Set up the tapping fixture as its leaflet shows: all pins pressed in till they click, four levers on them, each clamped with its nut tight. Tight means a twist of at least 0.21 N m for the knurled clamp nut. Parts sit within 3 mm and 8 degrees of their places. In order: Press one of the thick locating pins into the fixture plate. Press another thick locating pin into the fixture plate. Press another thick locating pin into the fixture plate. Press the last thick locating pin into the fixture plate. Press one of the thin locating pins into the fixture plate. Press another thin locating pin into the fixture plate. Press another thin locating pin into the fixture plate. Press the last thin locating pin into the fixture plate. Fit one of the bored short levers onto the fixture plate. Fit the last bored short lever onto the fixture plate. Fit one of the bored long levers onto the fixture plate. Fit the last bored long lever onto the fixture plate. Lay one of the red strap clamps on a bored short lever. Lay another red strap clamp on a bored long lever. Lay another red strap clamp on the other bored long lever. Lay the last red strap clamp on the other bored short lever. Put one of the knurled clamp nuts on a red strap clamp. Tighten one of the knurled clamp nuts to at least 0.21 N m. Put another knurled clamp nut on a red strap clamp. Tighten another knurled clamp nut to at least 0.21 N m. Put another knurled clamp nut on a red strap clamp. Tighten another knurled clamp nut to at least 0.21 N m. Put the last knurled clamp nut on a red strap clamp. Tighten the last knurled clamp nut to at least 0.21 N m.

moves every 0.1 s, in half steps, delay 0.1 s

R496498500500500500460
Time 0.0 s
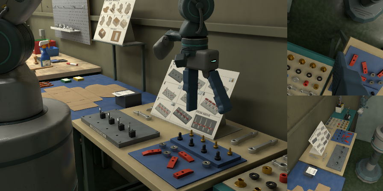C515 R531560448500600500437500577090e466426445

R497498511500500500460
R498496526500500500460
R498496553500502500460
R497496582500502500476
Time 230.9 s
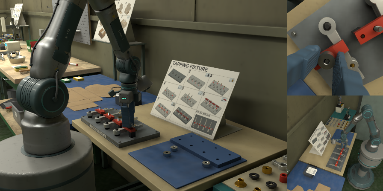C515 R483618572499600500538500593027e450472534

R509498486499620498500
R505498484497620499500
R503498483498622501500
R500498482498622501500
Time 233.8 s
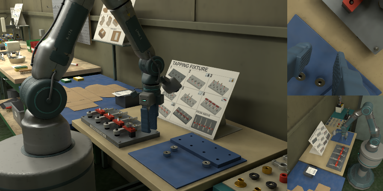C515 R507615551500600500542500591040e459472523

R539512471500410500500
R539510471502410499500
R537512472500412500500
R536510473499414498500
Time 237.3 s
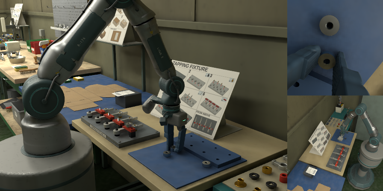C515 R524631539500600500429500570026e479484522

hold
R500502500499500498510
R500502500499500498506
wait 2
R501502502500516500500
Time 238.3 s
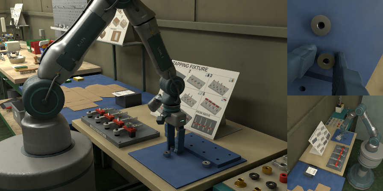C515 R524631540500600500447500585032e479485522

hold
hold
hold
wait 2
R497486499
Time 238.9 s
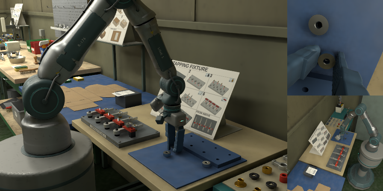C515 R525631540500600500451500587027e479485522

R496470500500498500500
R488456506500484500500
R479456515500466500500
R467462528500442500500
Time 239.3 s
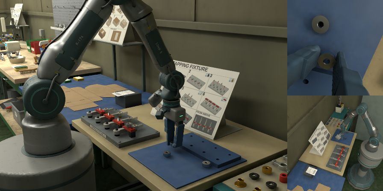C515 R524625540500600500444500583027e476482521

R456470536498422501500
R449474542498412501500
R449476544500410500500
R448476543501410502500
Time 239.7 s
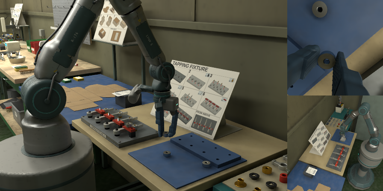C515 R515619548501600499408501540027e467477523

R449474542501408502500
R449474542501408502500
R449476542501408502500
R450478543501408502500
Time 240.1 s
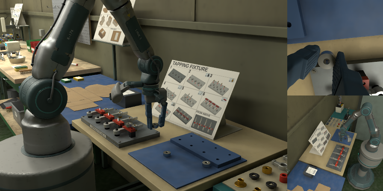C515 R504615557501600500404501474027e459473525

R450480543500408500500
R449484542500408500500
R449490542500408500500
R449494542501408502500
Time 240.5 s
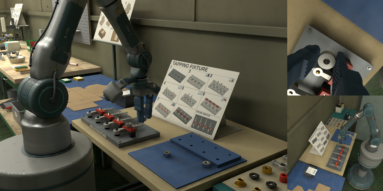C515 R494611567501600500442500419027e451471528

R450494543501410502500
R449494542501410502500
R449494542500408500500
R451494541502408499500
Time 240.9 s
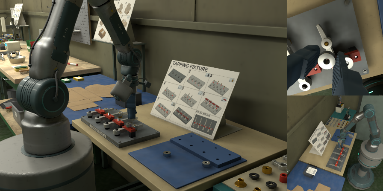C515 R484611576500600500505500400027e447470531

R453494540503412501500
R461496533501426502500
R468498525501442502500
R477506516501462502500
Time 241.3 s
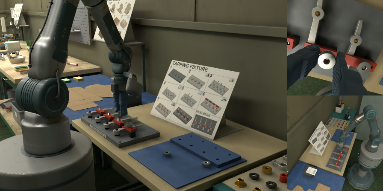C515 R475610584500600500560500420027e442470535

R486514507502476499500
R495510503
R497502499
R498496496501500502500
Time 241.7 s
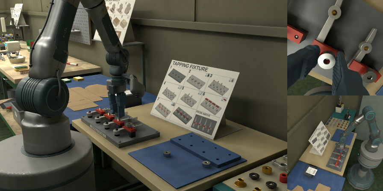C515 R472612586500600500571500430027e442471537

hold
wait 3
R501498497
hold
R501498497
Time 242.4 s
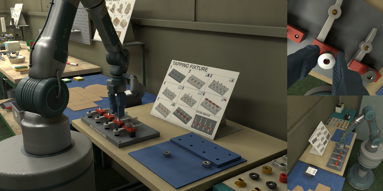C515 R472612586500600500571501430027e442471537

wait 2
R499506494
R498514492
R499516494
R499514498
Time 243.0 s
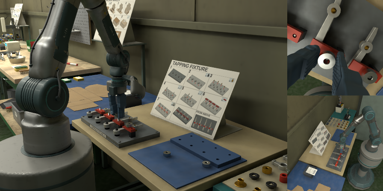C515 R472614585499600500571501430027e443472538

R499512498
R499510498
hold
hold
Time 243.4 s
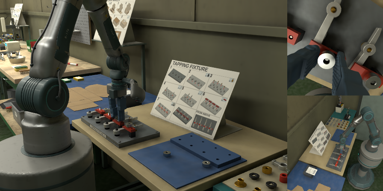C515 R472617585500600500571500430027e444473540

R495502494500546500500
R491502491500592500500
R488502490500614500500
R487502493498616501500
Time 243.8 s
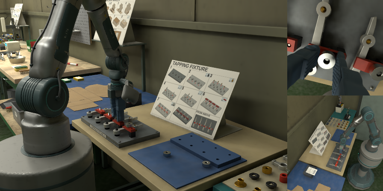C515 R471617585500600501546500411027e444473540

R487502496498616501500
R487502500501614502500
R487502502501614502500
R488502504501616502500
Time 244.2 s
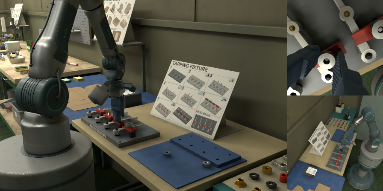C515 R469617585501600500465500406027e442472540

R492502506501616502500
R493502508503616501500
R496502509503616501500
R498502510503614501500
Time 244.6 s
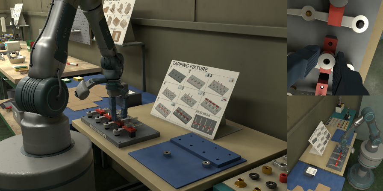C515 R467617586501600499407501463027e441473541

R502502508502614499500
R505502509502616499500
R506502508502616499500
R510502506502616499500
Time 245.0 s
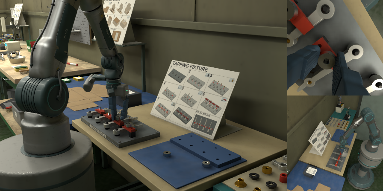C515 R467617589500600499415501553027e442474543

R511502503502614499500
R513502503501614497500
R513502500501616497500
R513502495501616497500
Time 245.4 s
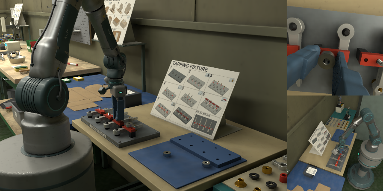C515 R469617591499600499472500596027e443474543

R514502493499616498500
R513502491499614498500
R512502487499614498500
R509502486499616498500
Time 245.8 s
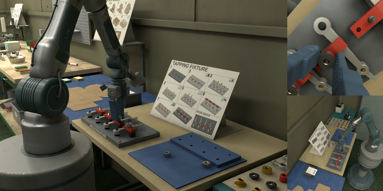C515 R471617591499600500553501585027e444475543

R508502485499616498500
R504502482499614498500
R503502483497614499500
R500502482497608499510
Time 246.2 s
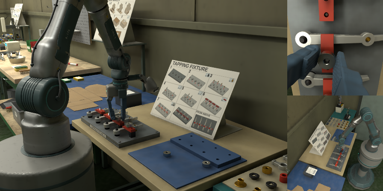C515 R473617588499600501598500518027e445474542

R498502487497570499508
hold
hold
R498498496500500500500
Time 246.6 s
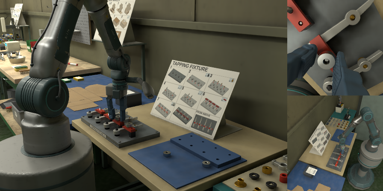C515 R473618587500600500594500467035e445474541

hold
hold
R499498498
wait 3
R505496504500450500500
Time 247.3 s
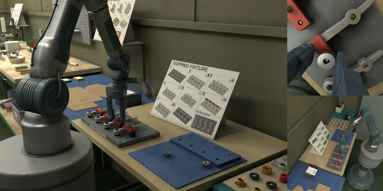C515 R473618586500600500594500467035e445474541

R507494510500400500500
R503494514500378500500
R496496513500378500500
R490496512503376501500
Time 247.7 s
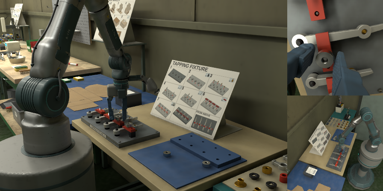C515 R474617588500600499597500523035e445475542

R488498511503376501500
R486498507503378501500
R485498506500378500500
R483496502500378500500
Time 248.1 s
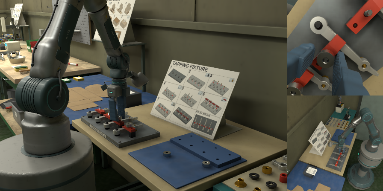C515 R471617591500600499532501595035e444475544

R481496498501378502500
R482498491501378502500
R485498488501378502500
R486498487501378502500
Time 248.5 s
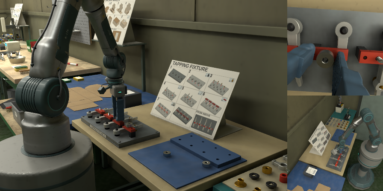C515 R468617591501600499456501590035e442474543

R489498483501378502500
R493498481500378500500
R497498481498378501500
R501498479498376501500
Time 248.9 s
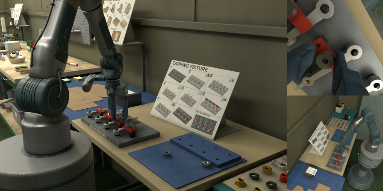C515 R466617588501600500402501522035e441473542

R503498480498376501500
R509496482500378500500
R511498486500378500500
R513498486500378500500
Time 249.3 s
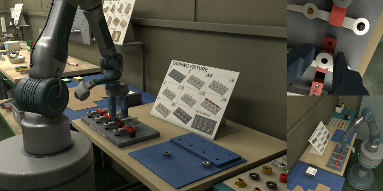C515 R467617585501600500422501437035e441472540

R515498490498378501500
R517498494500378500500
R517498498499376498500
R513500504499376498500
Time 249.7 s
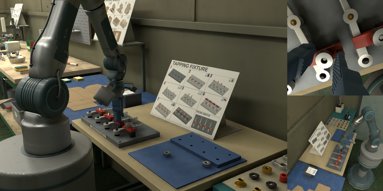C515 R470617583499600501512501401035e443473539

R512500510499386498465
R505500506502428499500
R501498502502474499500
hold
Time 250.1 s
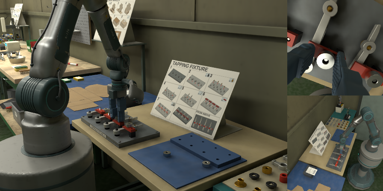C515 R472618585500600500569500428034e444473540

R500496496500500500500
hold
hold
hold
R496496493500550500500
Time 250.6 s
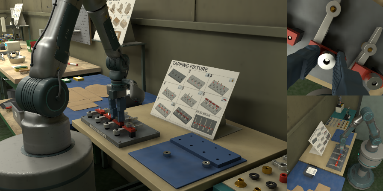C515 R472618585500600500571500429027e444473540

R491496491500600500500
R486496491500624500500
R486496494501624502500
R486496498501624502500
